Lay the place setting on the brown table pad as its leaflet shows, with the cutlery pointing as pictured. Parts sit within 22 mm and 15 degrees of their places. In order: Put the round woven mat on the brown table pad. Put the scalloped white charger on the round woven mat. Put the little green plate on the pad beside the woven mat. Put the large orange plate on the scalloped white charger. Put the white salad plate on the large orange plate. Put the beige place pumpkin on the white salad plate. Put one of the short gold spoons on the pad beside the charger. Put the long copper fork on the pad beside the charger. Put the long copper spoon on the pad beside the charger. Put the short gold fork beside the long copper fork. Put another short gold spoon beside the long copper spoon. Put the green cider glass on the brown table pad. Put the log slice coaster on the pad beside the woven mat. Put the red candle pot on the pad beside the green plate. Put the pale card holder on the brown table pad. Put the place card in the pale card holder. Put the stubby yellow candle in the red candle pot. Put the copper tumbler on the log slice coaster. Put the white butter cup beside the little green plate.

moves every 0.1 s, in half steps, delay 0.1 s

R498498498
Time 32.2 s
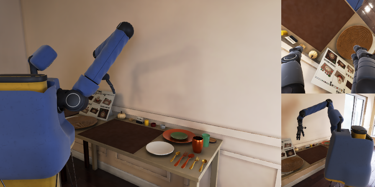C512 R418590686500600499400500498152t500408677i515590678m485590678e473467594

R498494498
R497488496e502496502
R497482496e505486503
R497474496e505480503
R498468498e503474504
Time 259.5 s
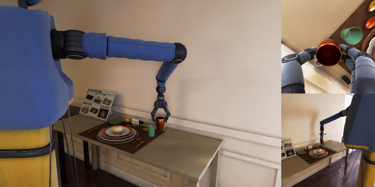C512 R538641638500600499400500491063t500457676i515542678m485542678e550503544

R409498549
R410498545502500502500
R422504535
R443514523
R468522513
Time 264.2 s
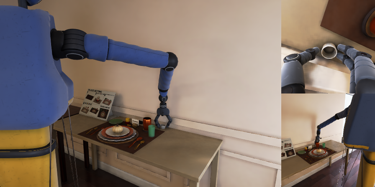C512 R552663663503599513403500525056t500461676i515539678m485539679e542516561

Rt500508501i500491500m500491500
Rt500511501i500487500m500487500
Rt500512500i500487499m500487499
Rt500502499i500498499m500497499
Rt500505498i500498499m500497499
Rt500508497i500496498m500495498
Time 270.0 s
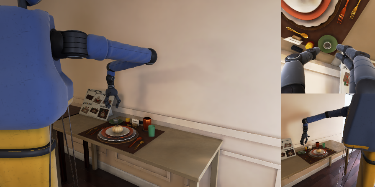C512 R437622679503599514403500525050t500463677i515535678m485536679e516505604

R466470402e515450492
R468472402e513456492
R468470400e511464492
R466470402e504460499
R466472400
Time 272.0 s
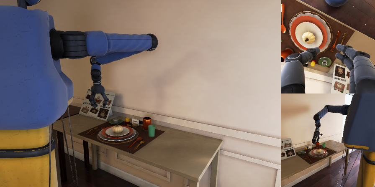C512 R420607629504599513403500525050t500463677i515535678m485536679e515485605

hold
hold
hold
hold
hold
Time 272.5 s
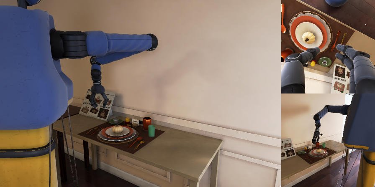C512 R420607629504599513403500525050t500463677i515535678m485536679e515485605

done
